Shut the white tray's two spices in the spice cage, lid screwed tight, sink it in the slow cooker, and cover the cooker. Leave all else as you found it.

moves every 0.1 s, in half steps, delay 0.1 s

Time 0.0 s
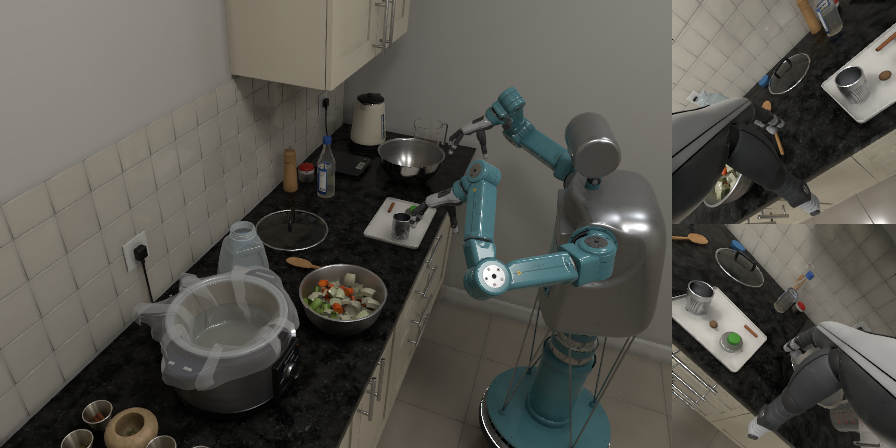C533 R618701668502600499405502531096t515488623i521606624m504606625e672698708 L576715573500600499595499470096t515512623i521394624m504394625e598711508

hold
B503503499
B511511496
B521521493
B530530490
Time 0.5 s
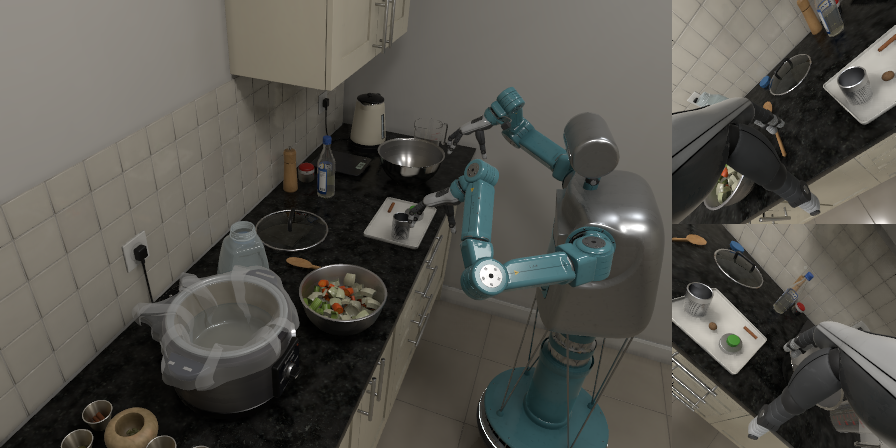C533 R615701667501600499405502532096t515488623i521606624m504606625e671698707 L573715573500600499595500469096t515512623i521394624m504394625e595711507

B537536487
B541540486
B543542486
B541540486
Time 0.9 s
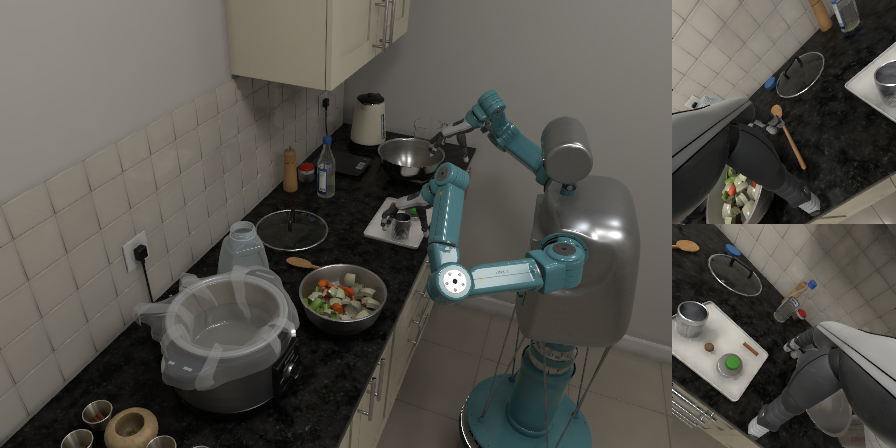C533 R597701660502600499406502535096t515488623i521606624m504606625e656698699 L552715568500600499594500466096t515512623i521394624m504394625e573711502

B536535487
B528528490
B519519493
B509509497
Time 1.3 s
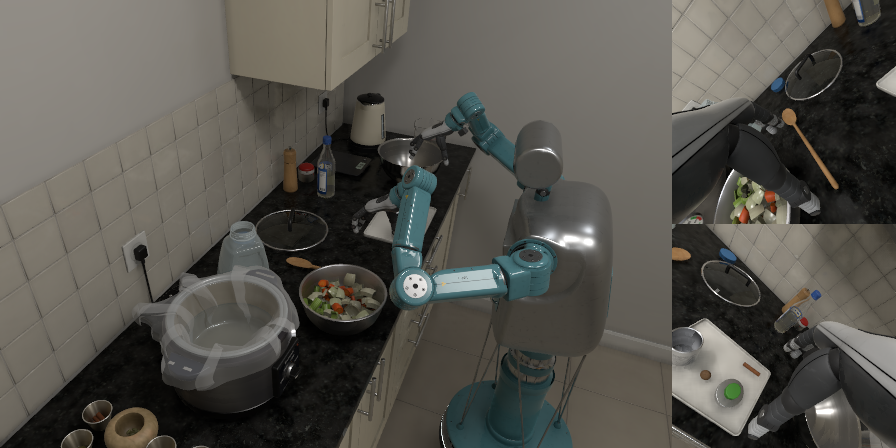C533 R581701655502600499408502539096t515488623i521606624m504606625e641698691 L532715564500600499593499462096t515512623i521394624m504394625e550711498

hold
hold
hold
hold
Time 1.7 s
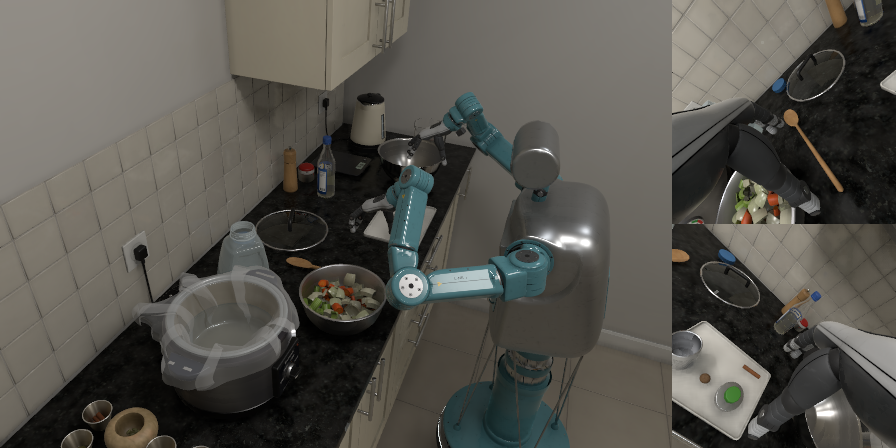C533 R581701655502600499408502539096t515488623i521606624m504606625e638698690 L532715564500600499593500462096t515512623i521394624m504394625e547711497

hold
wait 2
L500502500
R500502500
R500502500e508496501 Le504496494
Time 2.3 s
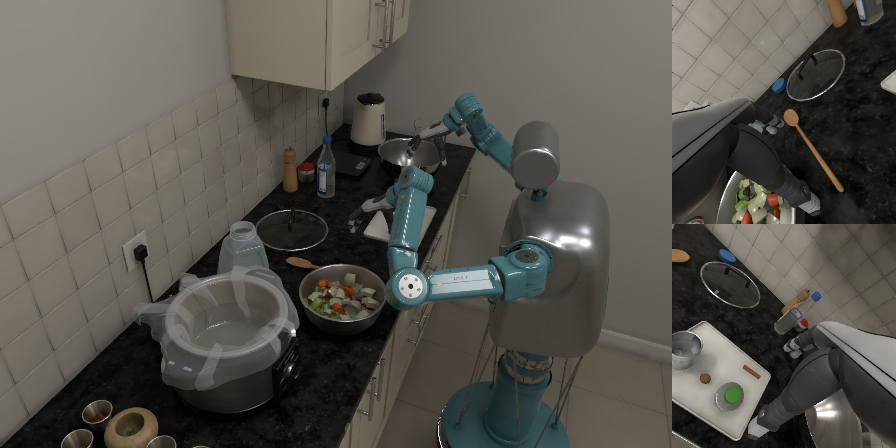C533 R580701655502600499408502539096t515488623i521606624m504606625e638698690 L531715564500600499593499462096t515512623i521394624m504394625e547711497

Re512492501 Le509490491
Re516488501 Le511488489
Re516488501 L500504500e513490489
R498504502e518486501 Le515488487
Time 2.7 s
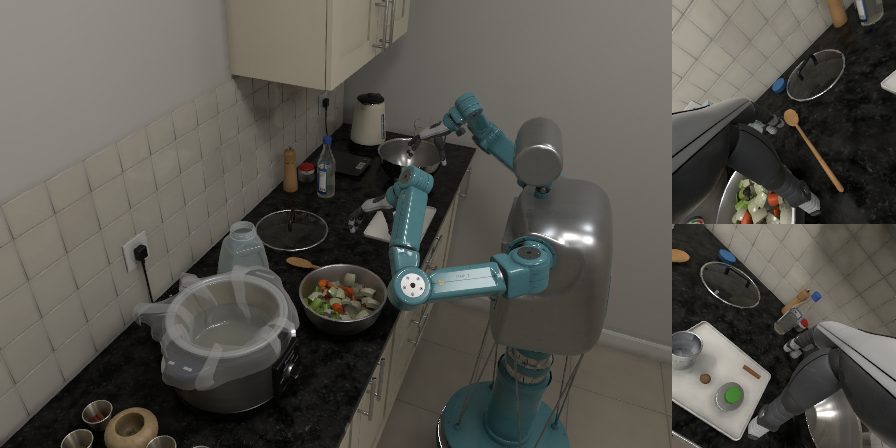C533 R580701655502600499408502539096t515488623i521606624m504606625e640696690 L532715564500600499593500462096t515512623i521394624m504394625e548709496

Re520484499 Le515484485
Re522482500 Le517482485
Re522480500 Le517480485
Re522478500 Le517480485
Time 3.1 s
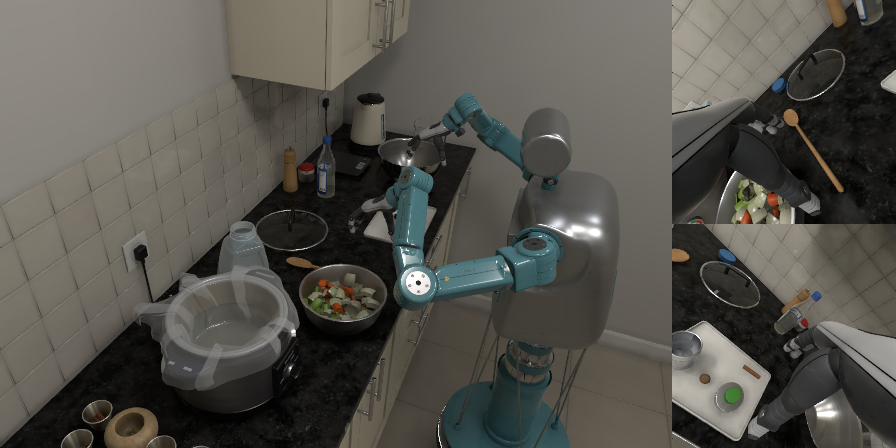C533 R580701655502600499408502539096t515488623i521606624m504606625e645693690 L531716564500600499593499462096t515512623i521394624m504394625e551706493

Re520478499 Le517480485
R500500500e520478499 Le517478487
Re520478497 Le517478487
Re520476497 Le517478487
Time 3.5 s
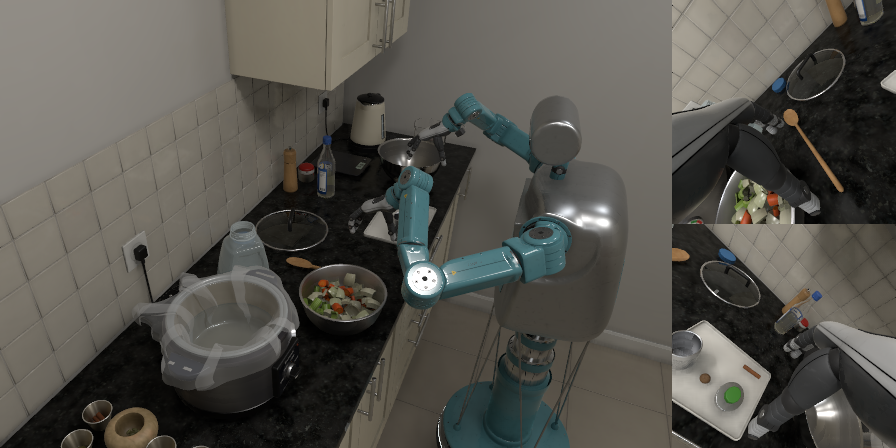C533 R580701655502600499408502539096t515488623i521606624m504606625e649688690 L531716564500600499593499462096t515512623i521394624m504394625e555701490

R500500500e520476497 L500500500e517476489
Re520476497 Le517476489
Re518474497 Le517474489
Re516476497 L500500500e515478491
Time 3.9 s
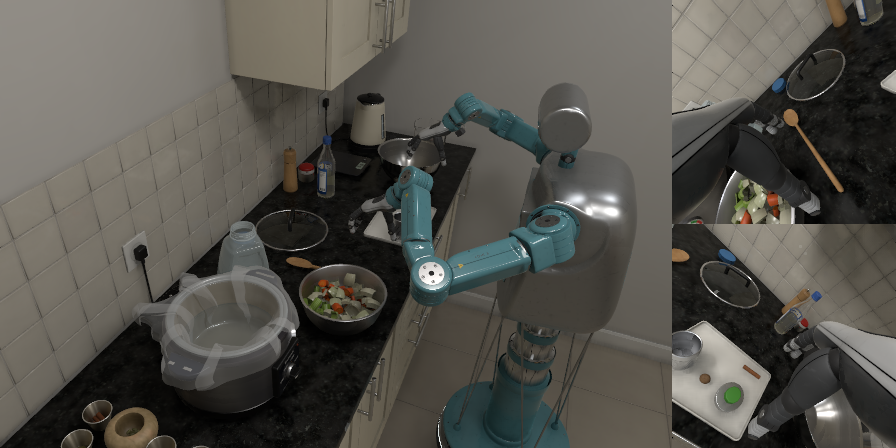C533 R580701655502600499408502539096t515488623i521606624m504606625e653683690 L531716564500600499593499462096t515512623i521394624m504394625e558696488

R500498498e512482497 Le513482493
Re510486499 Le508486495
R500498500e508488499 L500498500e506488496
Re506492500 Le504492496
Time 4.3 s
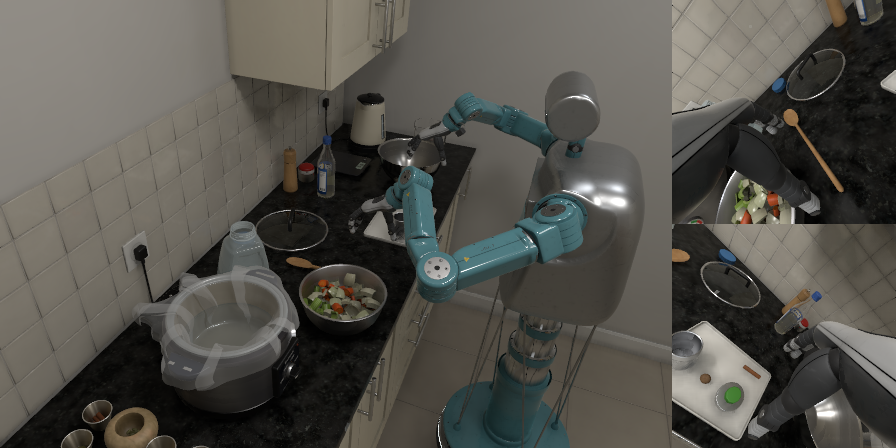C533 R580701655502600499408502539096t515488623i521606624m504606625e656679689 L531716564500600499593499462096t515512623i521394624m504394625e561692486

hold
hold
hold
hold
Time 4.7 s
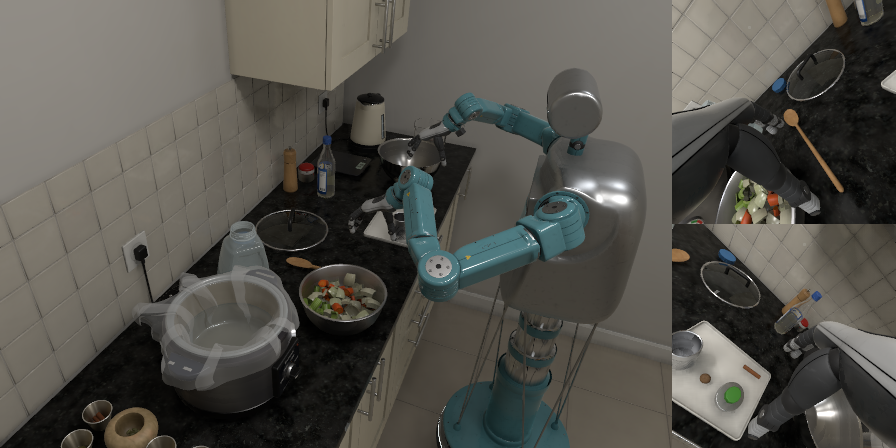C533 R580701655502600499408502539096t515488623i521606624m504606625e657678689 L531716564500600499593499462096t515512623i521394624m504394625e562691486

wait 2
Ri498500500m500488501
Ri496500500m500457488
Ri495500500m501441464
Ri496500500m502454454
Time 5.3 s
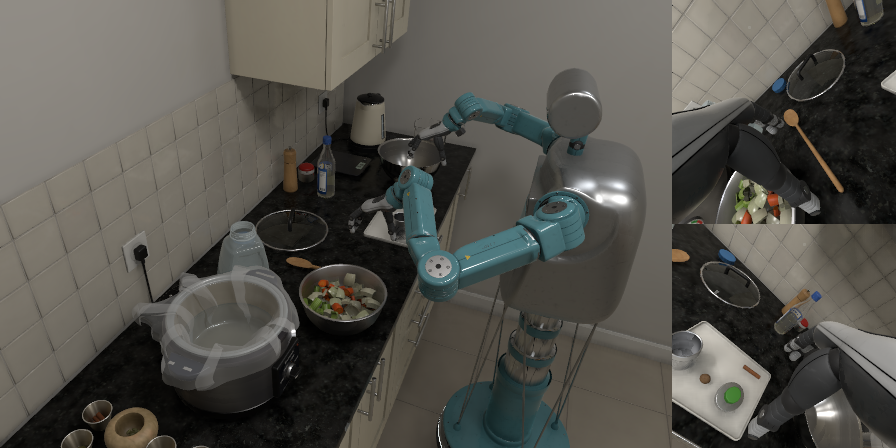C533 R580701655502600499408502539095t515488623i519606624m504591625e657678689 L531715564500600499593500462096t515512623i521394624m504394625e562691486

Rm502478464
hold
Rm500498493
Rm500499495
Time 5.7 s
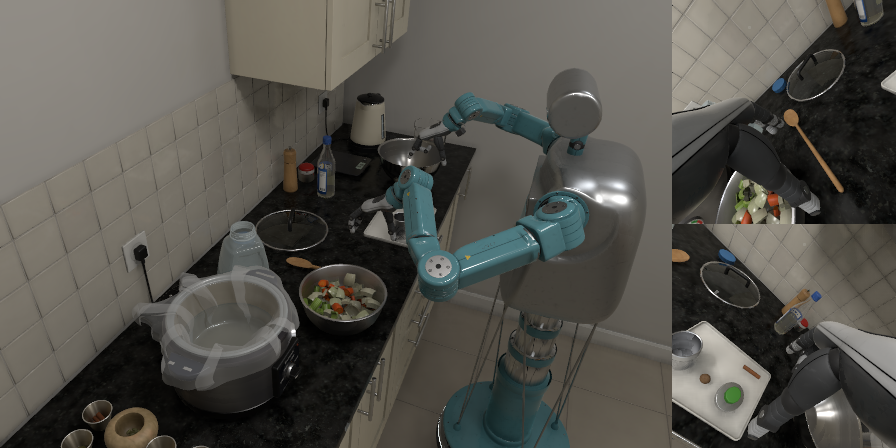C533 R580701655502600499408502539072t515488623i516605624m506544579e657678689 L531715564500600499593500462096t515512623i521394624m504394625e562691486

R496504502500498500500t500505501i500490501m500500496
R490514505502496500500t500510501i500485501
R481530511502490500500t500511501i500484497
R471548518504486498500t500511500i500487490
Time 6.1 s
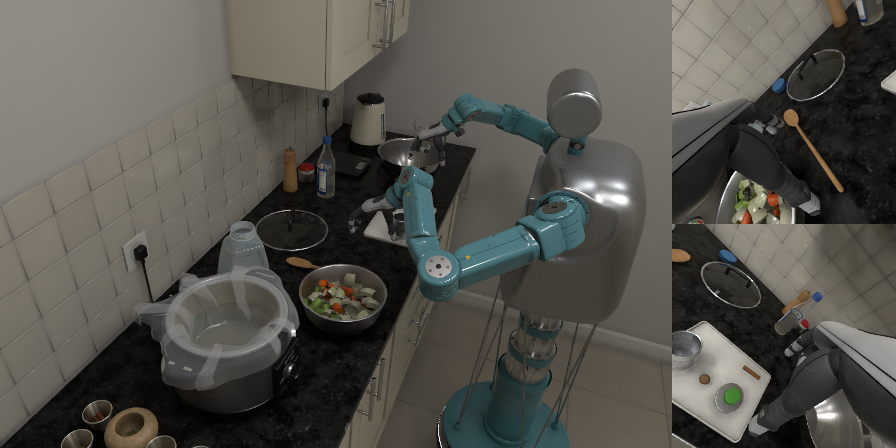C533 R579702655502600500407502538063t515492624i516596625m506544574e657679689 L531715564500600499593500462096t515512623i521394624m504394625e562691486

R460562523506482498500t500511495i500487483
R452574527506478500500t500512488i501490486
R448580528508476501500t501512483i501490492
R448582532508474501500t500510486i501490498
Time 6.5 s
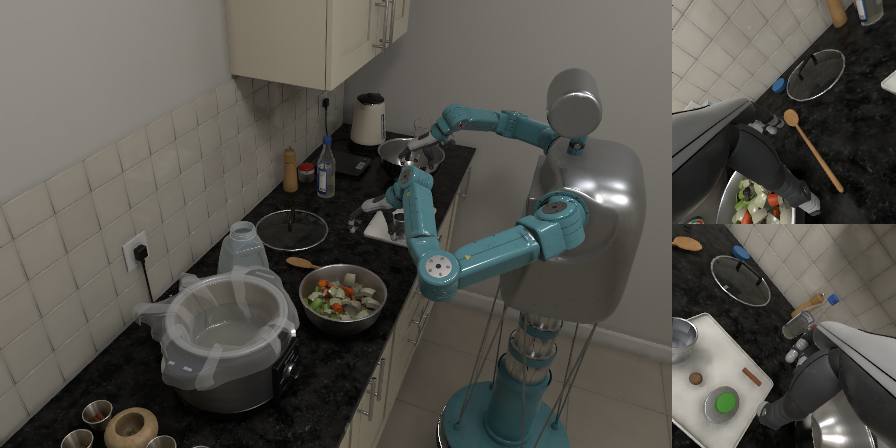C533 R571715660503600504403502525038t516508620i516578610m506544574e656683688 L531715564500600499593500462096t515512623i521394624m504394625e562691486

R448582532508474501500t501511492i501495500
R448582530508474501500t501511497i501495500
R452578529508476501500t500507499i500497499
R456570525506480500500t500504499i501491497m500500498
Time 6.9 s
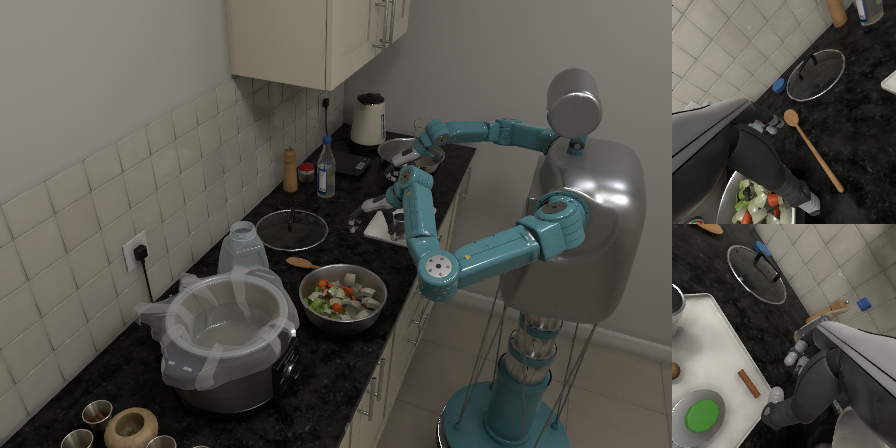C533 R560732667502599510400502507021t517521607i517570608m506544574e653689685 L531715564500600499593500462096t515512623i521394624m504394625e562691486

R465556520504484500500t500499500i500499500m500499500
R475538514504488500500t501501500m500500501
R485522507502492502500i500501501m500500501
R494510502t500508498i501492497m500500498
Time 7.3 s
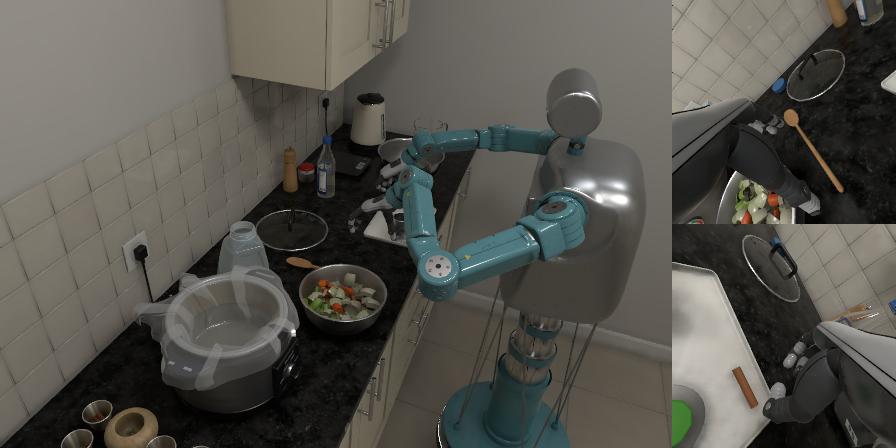C533 R553744671502599513400502495016t517524606i518566607m506543574e648693682 L531715564500600499593500462096t515512623i521394624m504394625e562691486

Rt500501500i499500500m500501500
Rt500501501i499502501m500500501
Rt500498501i499505502
R500504498
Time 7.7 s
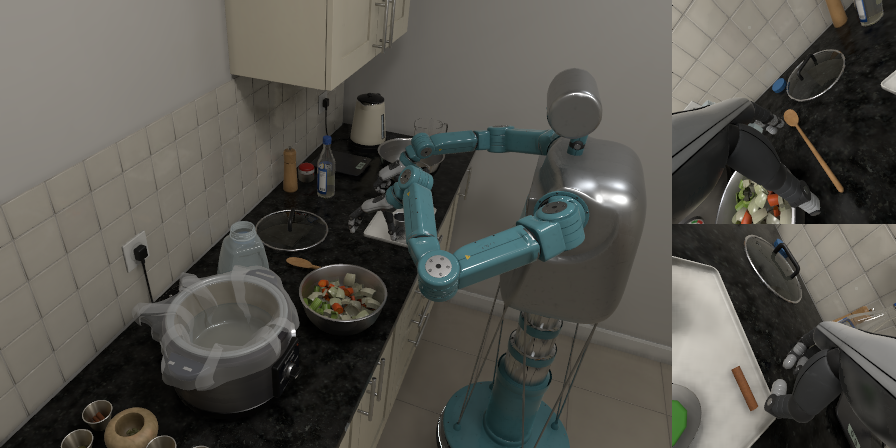C533 R552745672500599514400501493012t517528606i518565607m506544574e648694682 L531715564500600499593500462096t515512623i521394624m504394625e562691486

R503514492
R507526482
R512536475500502500500
R514540475
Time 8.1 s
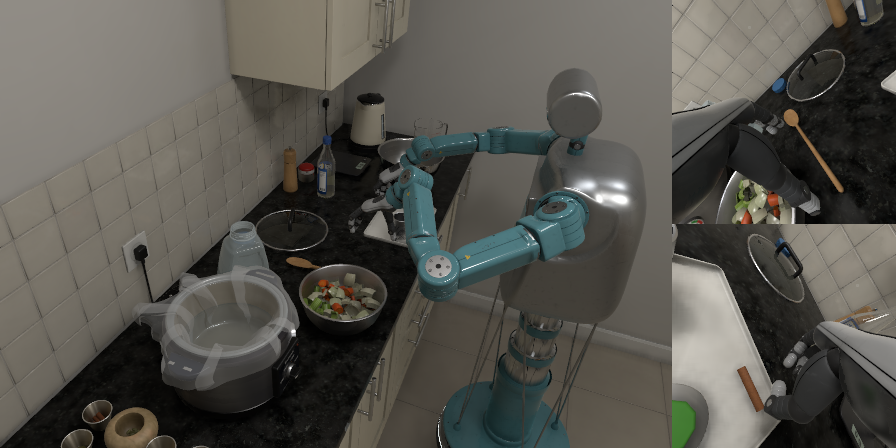C533 R553748670500599514400501493013t517527606i517567608m506543575e648695681 L531715564500600499593499462096t515512623i521394624m504394625e562691486

R512542479500502500500
R507540486
R503534492
R502522496
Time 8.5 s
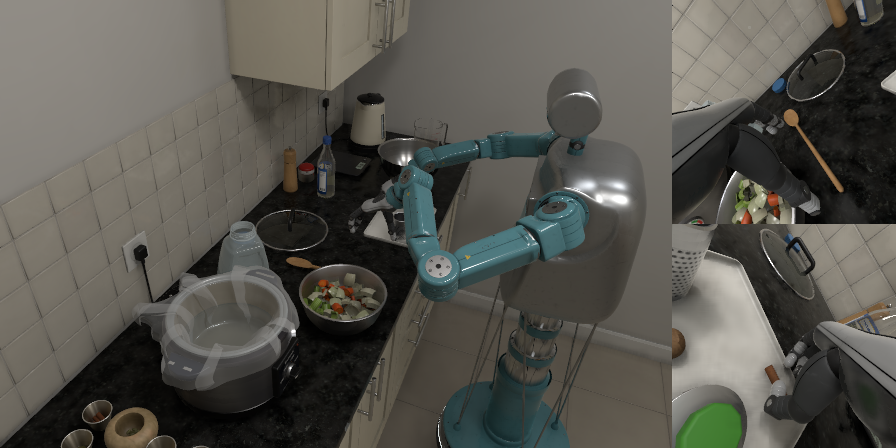C533 R555757666501599514400501495013t517527606i517567608m506543575e649699680 L531715564500600499593499462096t515512623i521394624m504394625e562691486

R500510500
hold
hold
Rt500505500i500495500
hold
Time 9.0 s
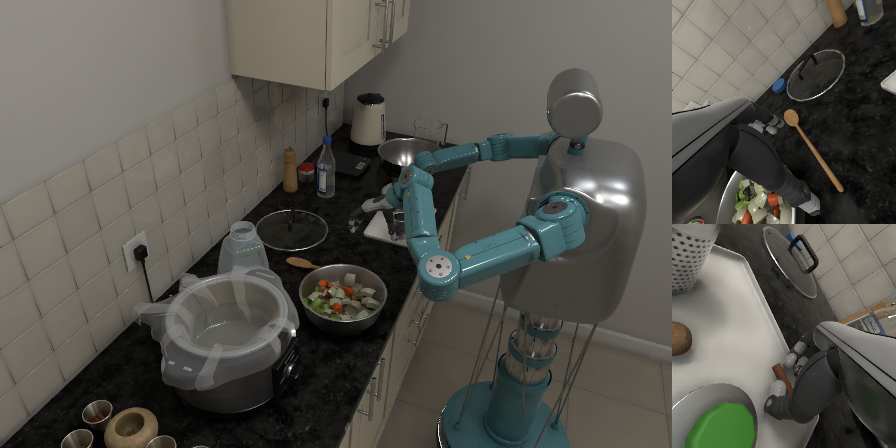C533 R555759665500599514400501495013t517527606i517566607m506543575e649700679 L531715564500600499593500462096t515512623i521394624m504394625e562691486

hold
R502508500i501495500 L500500500
Rt500501500i500496500
Rt500502500i500496501
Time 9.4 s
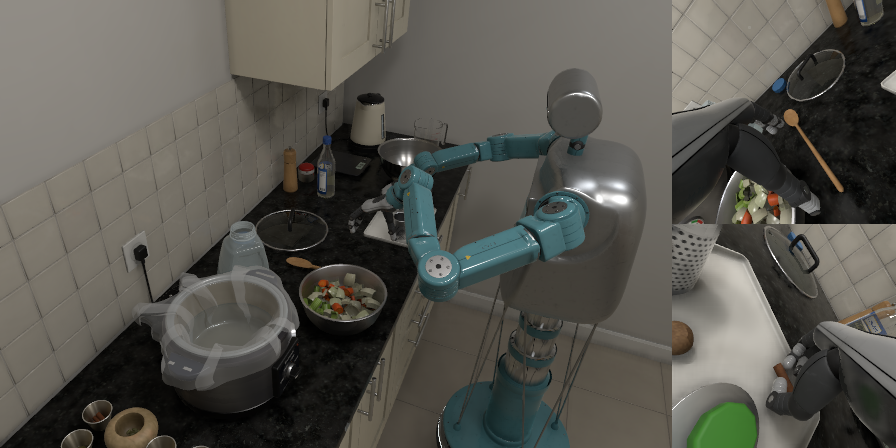C533 R555760665500599514400501495005t517532606i518561607m506543575e649700679 L531715564500600499593500462096t515512623i521394624m504394625e562691486

Rt500503500i500495500
Rt501500500i500499500
Rt501501499i501498498m500500498
Rt501502498i501498498m500500497
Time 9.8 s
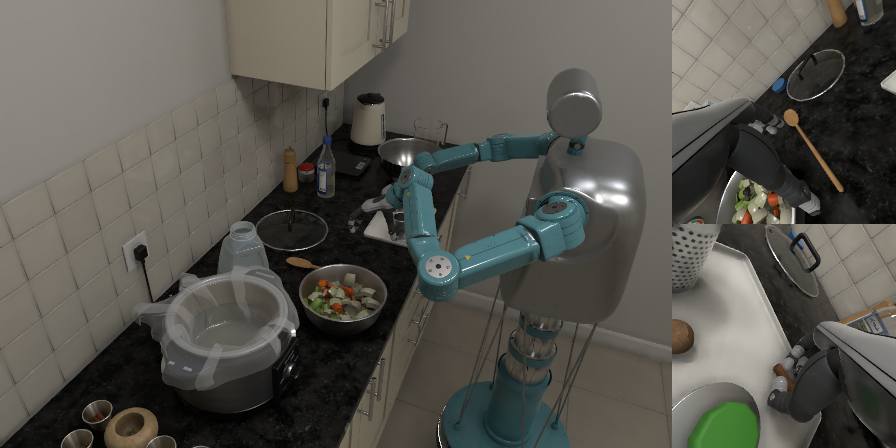C533 R555760665501599514400501495002t517533607i518558608m506543575e649700679 L531715564500600499593500462096t515512623i521394624m504394625e562691486

hold
Rt500503499i500497499m500500497
Rm500500497
Ri500496499m500500497
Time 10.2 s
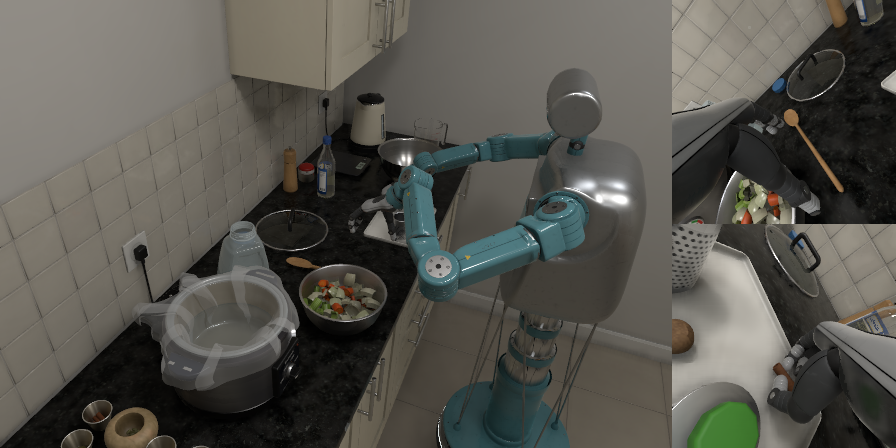C533 R555760665501599514400501495001t518534606i519557607m506543572e649700679 L531715564500600499593500462096t515512623i521394624m504394625e562691486

Rt500503499m500500497
Rm500500497
hold
R500492500m500500497
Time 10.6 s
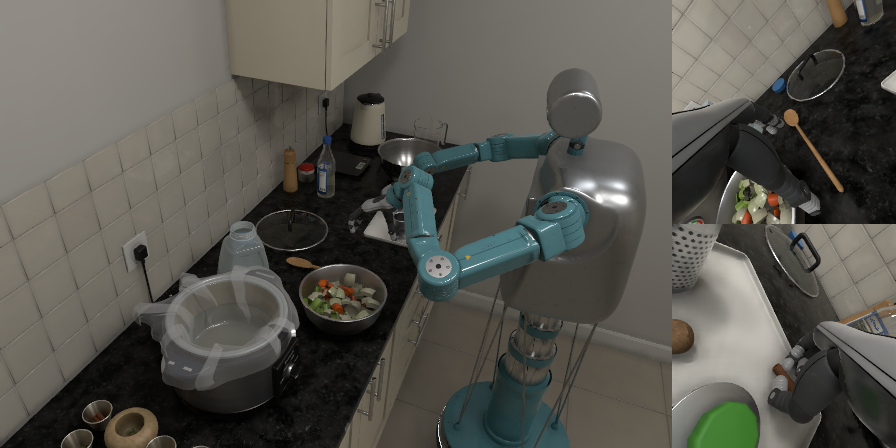C533 R555760665501599514400501495001t517534606i519557608m506544568e649700679 L531715564500600499593500462096t515512623i521394624m504394625e562691486

R498478500
R499460492494502500500
R498446472480504501500
R500442450462506501500
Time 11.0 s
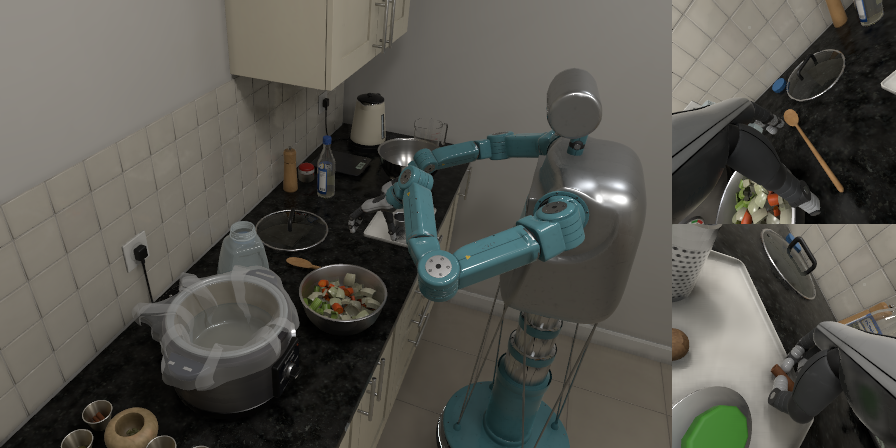C533 R555755664501599512400501495001t517534606i519556608m506544565e649699680 L531715564500600499593499462096t515512623i521394624m504394625e562691486

R497442434448508502500
R497446424440510502500
R498450418438510502500
R498450416438510502500
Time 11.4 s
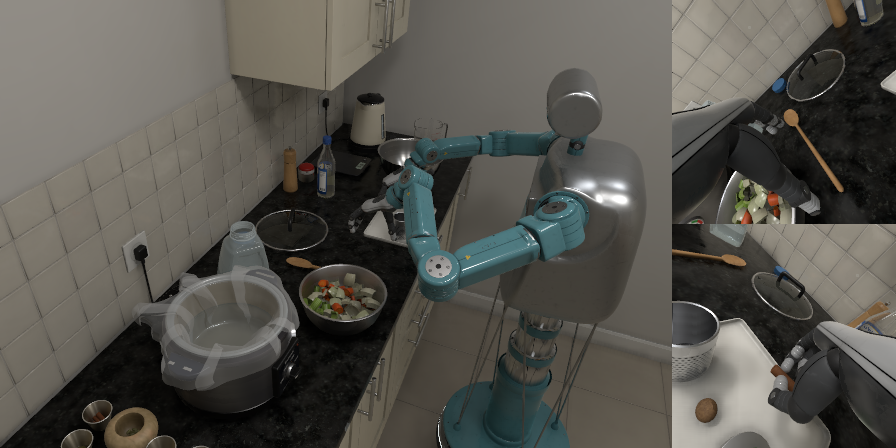C533 R554743650499598478400499501001t517534606i519556608m506543565e650697681 L531715564500600499593500462096t515512623i521394624m504394625e562691486

R498452416438510502500
R498454422440510502500
R497460430446508502500
R498468440456506503500
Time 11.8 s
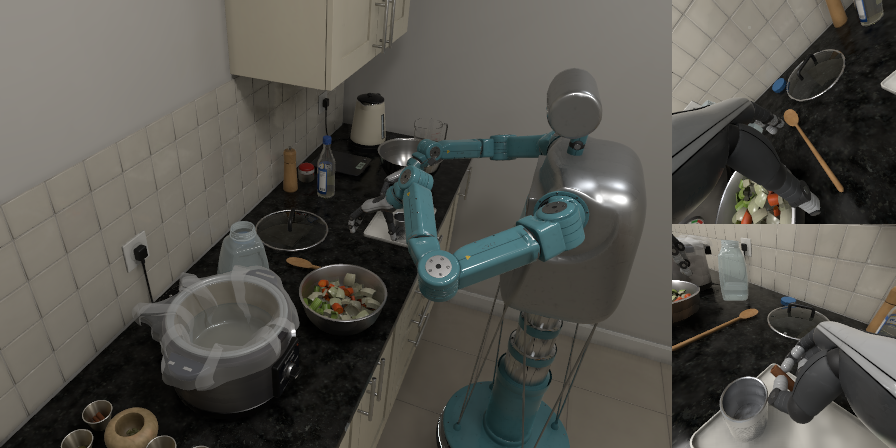C533 R554732631494579438400500509001t517534606i519556608m506543565e651701680 L531715564500600499593499462096t515512623i521394624m504394625e562691486

R499478456468504502500
R500488476480504501500
R499494490
hold
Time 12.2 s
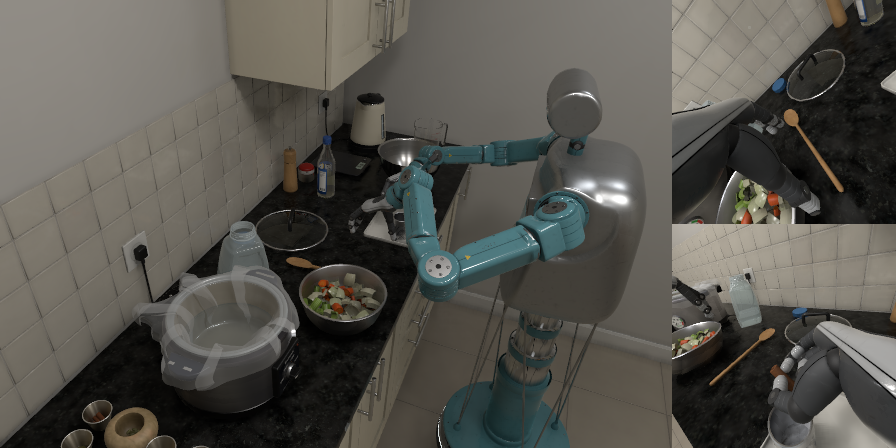C533 R553726621491561421401501512001t517534606i519556608m506543565e652706678 L531715564500600499593499462096t515512623i521394624m504394625e562691486

hold
hold
R512506499
R524514498
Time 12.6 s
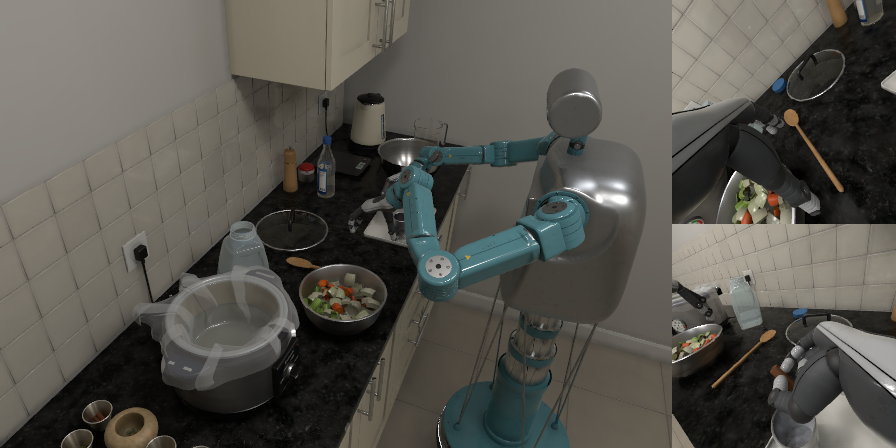C533 R553726621491560421401501513001t517534606i519556608m506543565e652706677 L531715564500600499593500462096t515512623i521394624m504394625e562691486

R528526498
R526532498
R516534499
R506528500
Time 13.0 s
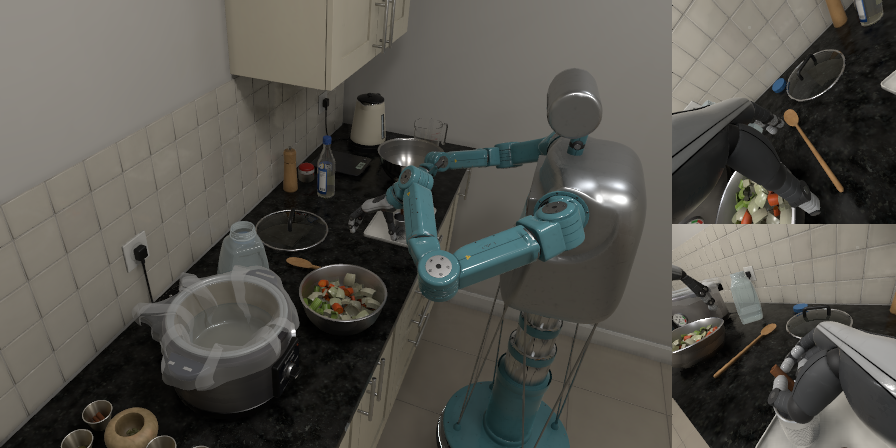C533 R559732620491560421401501513001t517534606i519556608m506543565e656707678 L531715564500600499593500462096t515512623i521394624m504394625e562691486

R502516500
hold
R500502500
hold
Rt501504499i501496499m500501500
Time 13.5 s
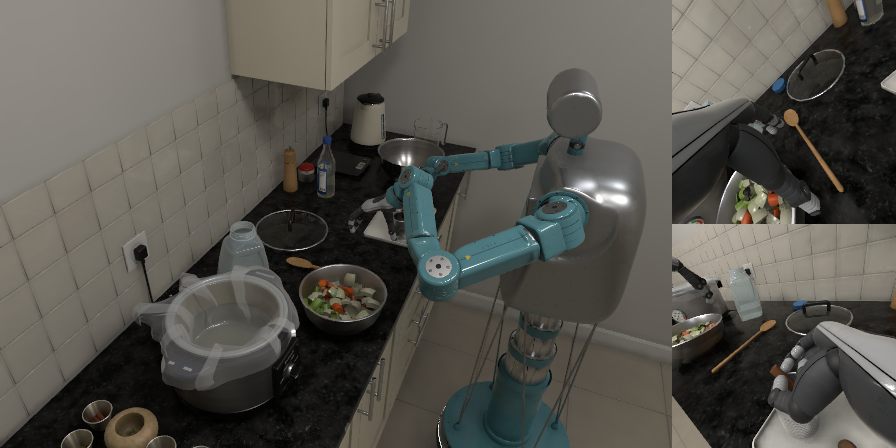C533 R559735620491560421401501513001t517534606i519556608m506543565e658709678 L531715564500600499593500462096t515512623i521394624m504394625e562691486

Rt501500503i500501505m500500503
Rt500488514i498516516m499499521
Rt499470518i499537518m498518549
Rt498460514i501543511m498550556
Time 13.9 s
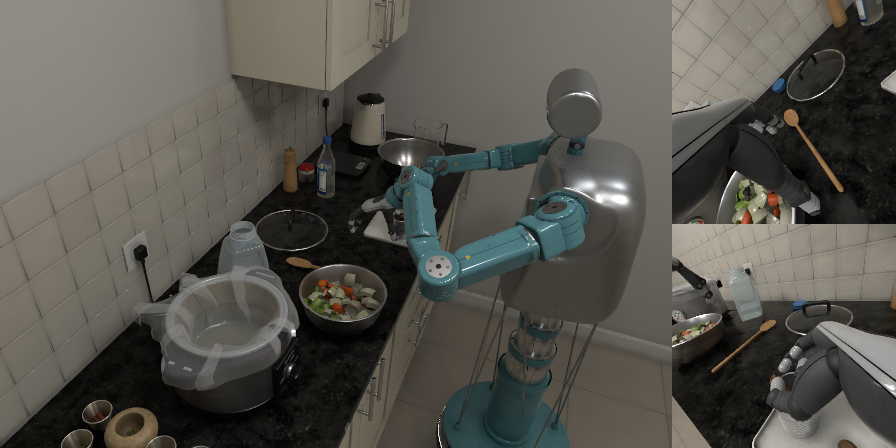C533 R559735620491560421401501513009t518529615i517565619m506541576e657709678 L531715564500600499593500462096t515512623i521394624m504394625e562691486

Rt499468505i502532500m499562539
Rt498480499i504513498
Rt499491498i503507499
Rm500508499
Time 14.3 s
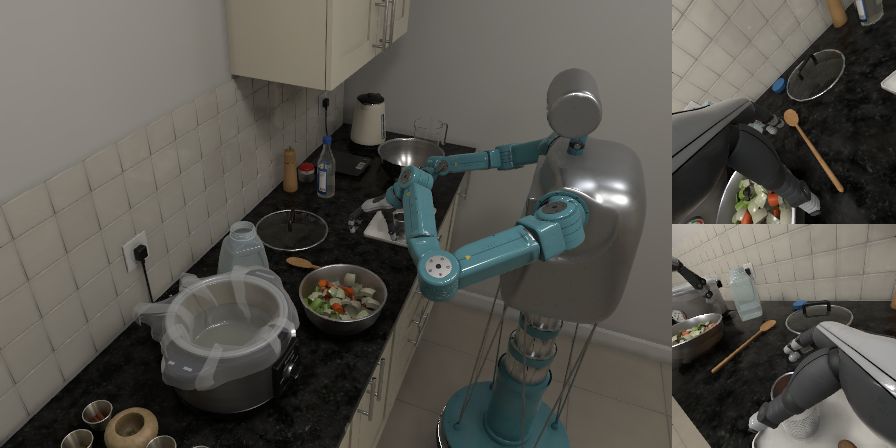C533 R559735620491560421401501513096t516491624i520603625m504601626e657709678 L531715564500600499593500462096t515512623i521394624m504394625e562691486

hold
R502498502
R506490506
R509480515504500500500t500502501i500497501m500497500
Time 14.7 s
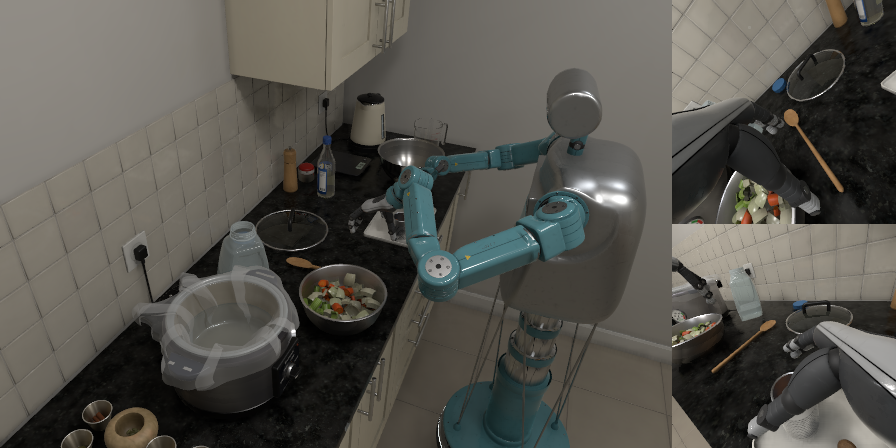C533 R559734620491560421401501513096t515488623i521605625m504606625e658709678 L531715564500600499593499462096t515512623i521394624m504394625e562691486

R514474523516504495500t500508501i500491501m500491500
R518476529531508490500t500511501i500488500m500487500
R518486529543512489500t500513501i500489500m500488500
R518496527551514488500i500491499m500488500
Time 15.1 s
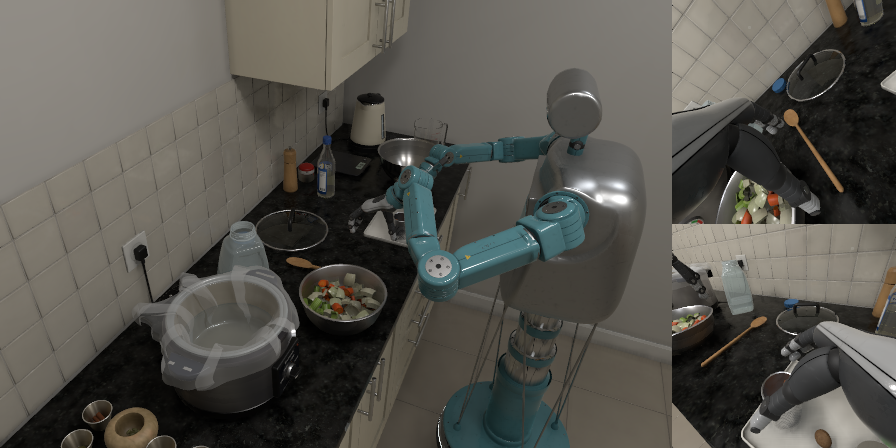C533 R563730626491572431402503517084t515495624i521594626m504596625e659703682 L531715564500600499593500462096t515512623i521394624m504394625e562691486

R516502525555514486500i500489500m500488500
R516508527555514484500t499503498i500488500m500488500
R518516529553514484500t499507499i500488500m500488500
R520526531553514486500t500510499i500495500m500495500
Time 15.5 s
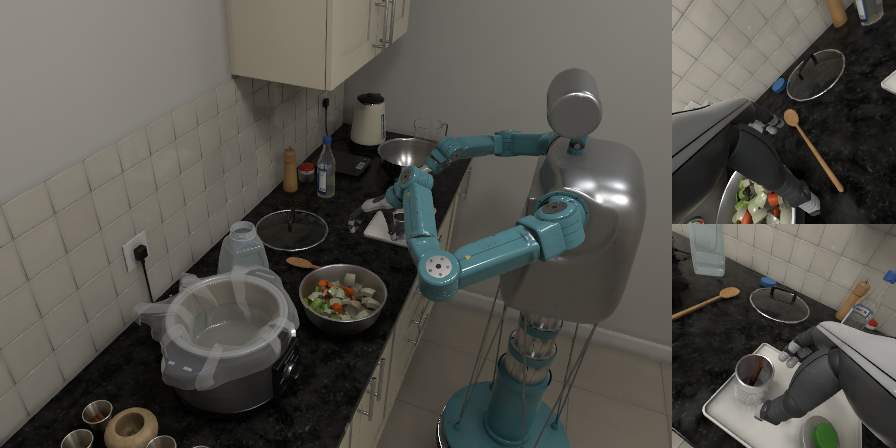C533 R566732633494593465404505529062t515504625i521581625m504581625e655698683 L531715564500600499593499462096t515512623i521394624m504394625e562691486

R520538531547512487500t500511500i500495500m500495500
R520544531537510491500t500506500i500499500m499500500
R516542525525506492500t500502500i500496500m500497500
R511530515514502495500t500501500i500499500m500498500
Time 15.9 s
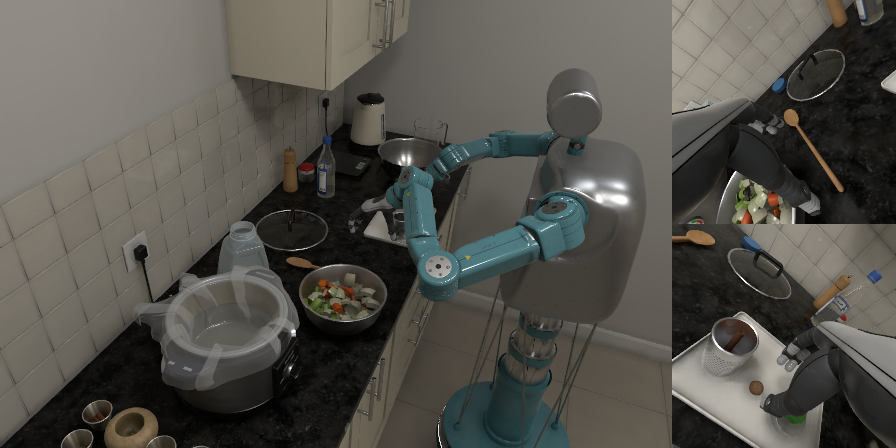C533 R571740641500600495408502538046t515515624i521575625m504576625e651698681 L531715564500600499593499462096t515512623i521394624m504394625e562691486

R504516506t500504500i500499500
Ri500498500
Rt500502500i500501500
Rt500502500i500499500
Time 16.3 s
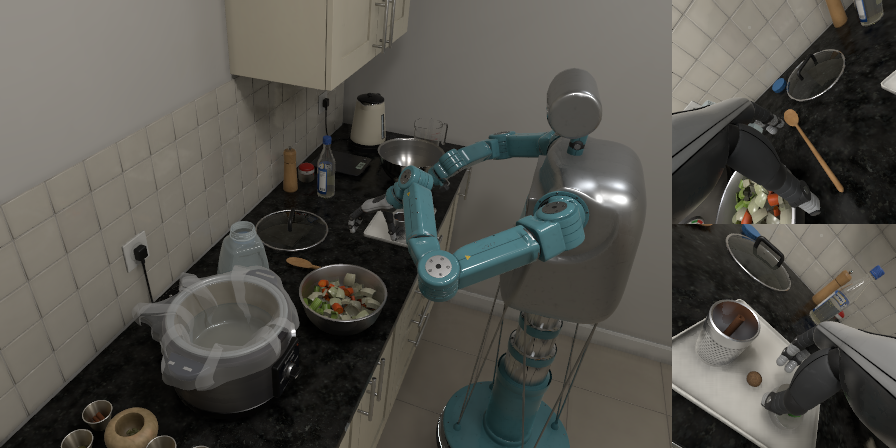C533 R572743642502600499408502539041t515518624i521573625m504574625e651699681 L531715564500600499593500462096t515512623i521394624m504394625e562691486

R500502500i500501500
R494512494
R491526489
R487540485
R487548485
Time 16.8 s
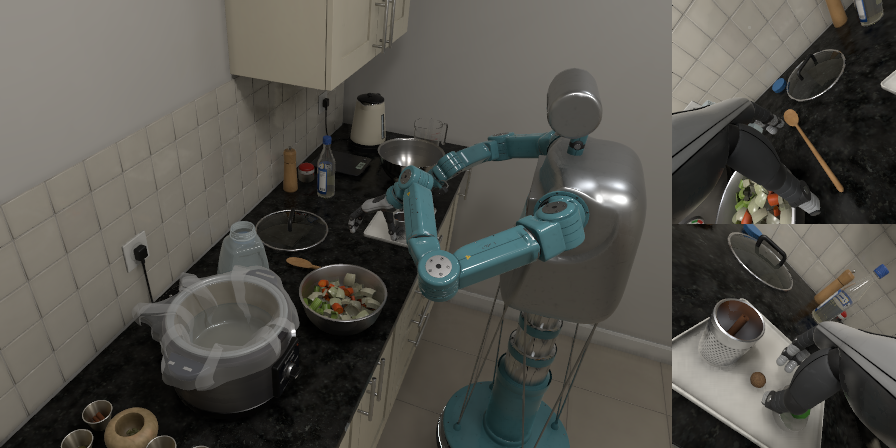C533 R571746641502600499408502539040t515519624i521574625m504574625e650700680 L531715564500600499593500462096t515512623i521394624m504394625e562691486

R491544489
R496534496
R500520500
hold
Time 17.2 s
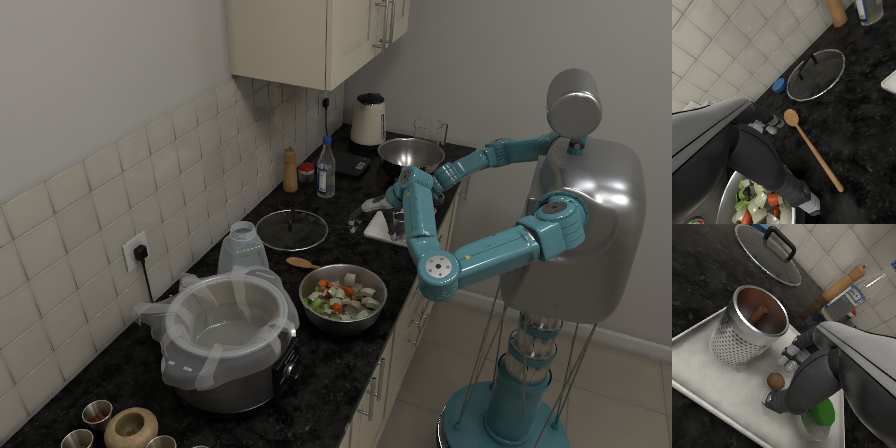C533 R569755639502600499408502539040t515519624i521574625m504574625e648704677 L531715564500600499593499462096t515512623i521394624m504394625e562691486

hold
Rt500503500i500497500m500498500
R500500500t500505500i500495500m500495500
Ri500495500
Rt500505500i500495500m500495500
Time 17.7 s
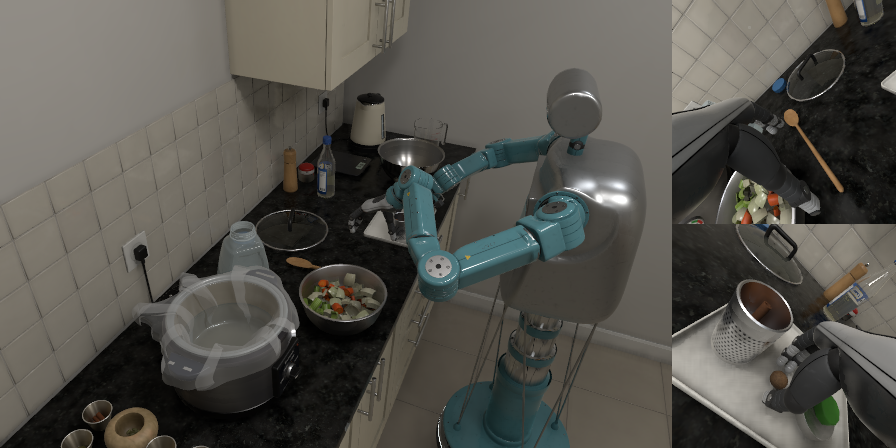C533 R569755639502600499408502539036t515521624i521572625m504572625e649705677 L531715564500600499593500462096t515512623i521394624m504394625e562691486

Rt500504500i500495500m500495500
Rt500504500i500495500m500495500
Rt500504500i500495500m500495500
Rt500505500i500495500m500495500
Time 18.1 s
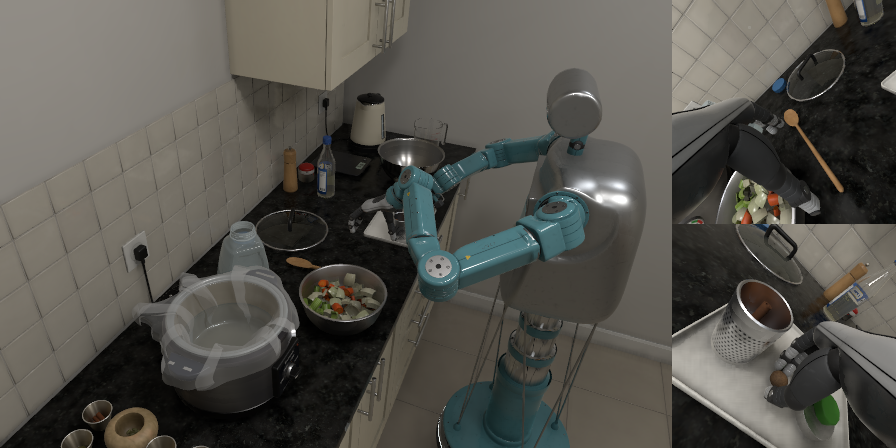C533 R569756639502600499408502539024t515526624i521566625m504566625e649705677 L531715564500600499593500462096t515512623i521394624m504394625e562691486

Rt500505500i500495500m500495500
Rt500505500i500494500m500495500
Rt500501500i500499500m499500500
R500502500t500508498i500495498m500499499
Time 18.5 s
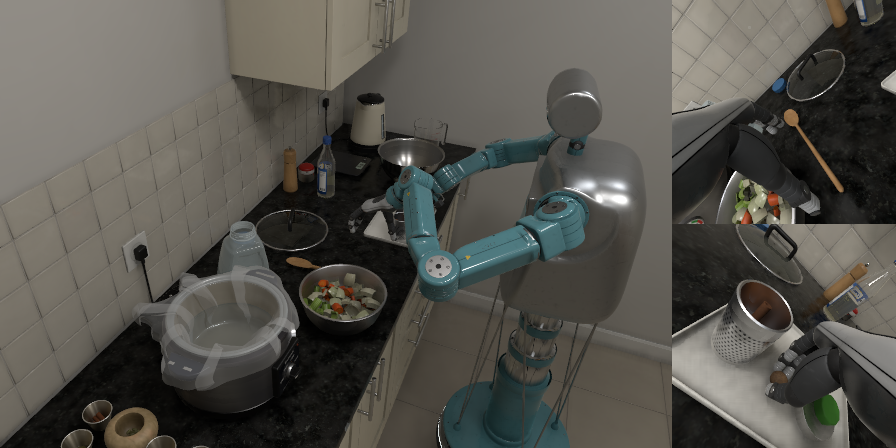C533 R569755639502600499408502539016t515530625i521561626m504561626e649705677 L531715564500600499593500462096t515512623i521394624m504394625e562691486

Rt501515495i499492496m500497498
Rt501517494i499490496m501495497
Rt501512496i499493497m500496498
Ri500492498
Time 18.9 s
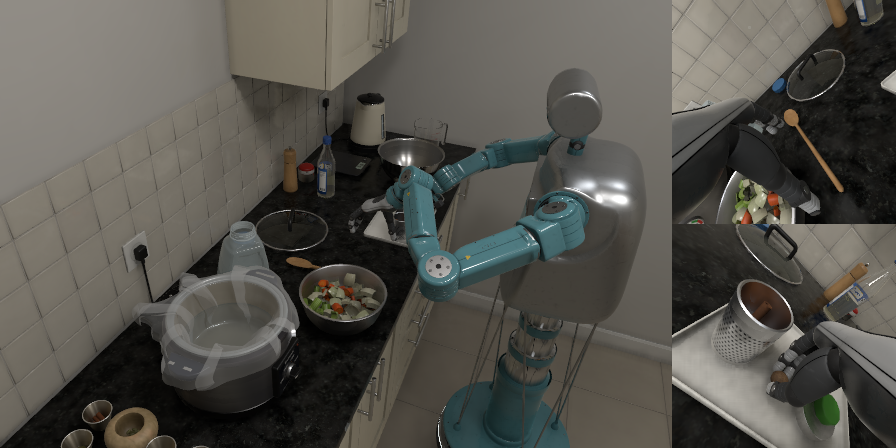C533 R569756639502600499408502539014t515532624i521560625m504561625e649705677 L531715564500600499593500462096t515512623i521394624m504394625e562691486

hold
R500498500
R500484500
R498466498500498500500
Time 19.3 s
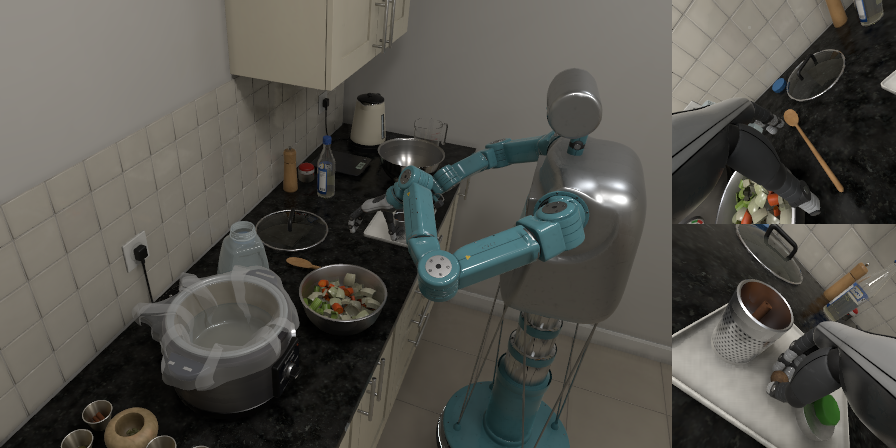C533 R569756639502600499408502539014t515532624i522560625m504561625e649705677 L531715564500600499593500462096t515512623i521394624m504394625e562691486

R493444485500488500500
R488426471500478500500
R483414455500466500500e470468500
R478412444500456500500e464466495
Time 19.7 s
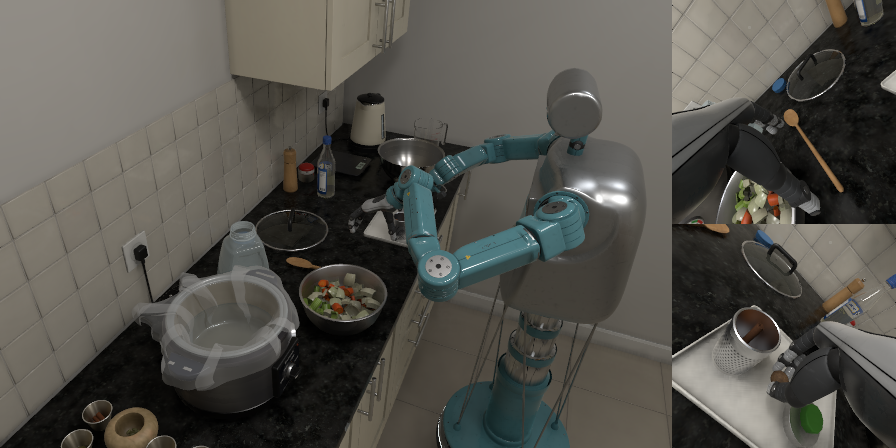C533 R567745636501600499405501531013t515532624i522560625m504561625e646700678 L531715564500600499593500462096t515512623i521394624m504394625e562691486

R478426440500452500500e463468491
R478446444500454500500
R483474457500464498500
R488494471498476500500
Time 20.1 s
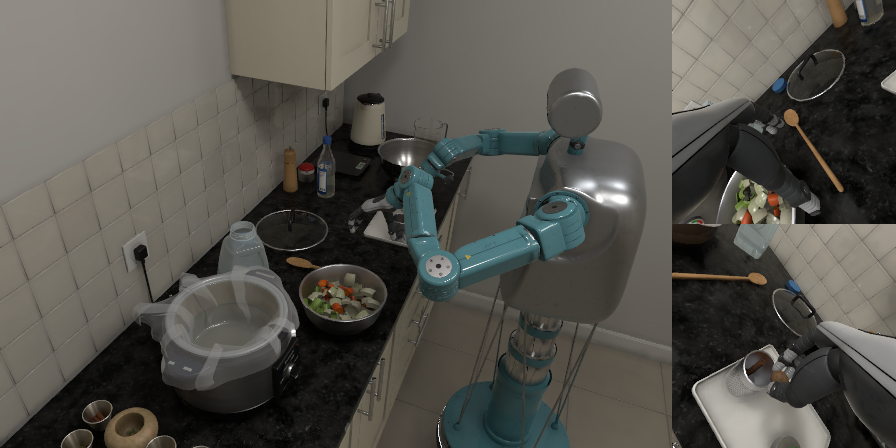C533 R563729624501600501400501499013t515532624i522560625m504561625e638694676 L531715564500600499593500462096t515512623i521394624m504394625e562691486

R493502485498488500500
hold
R500502500
hold
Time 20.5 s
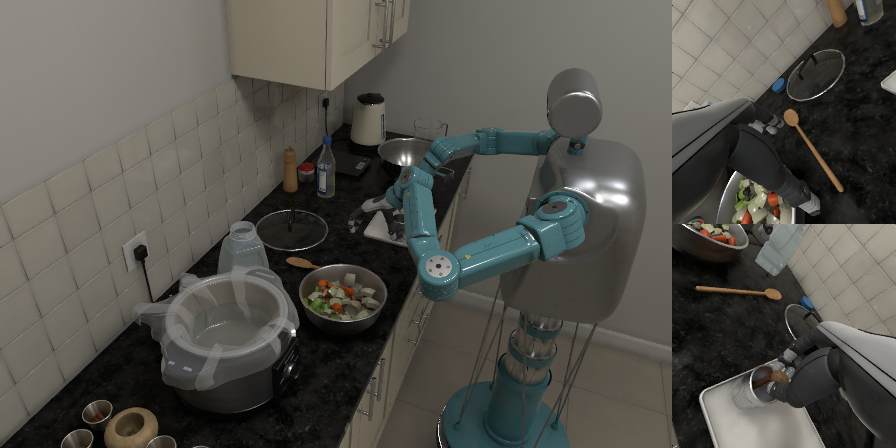C533 R561729620502600500401502488013t515532624i522560625m504561625e636693675 L531715564500600499593499462096t515512623i521394624m504394625e562691486

hold
hold
R496508502
R492516501
R490524501
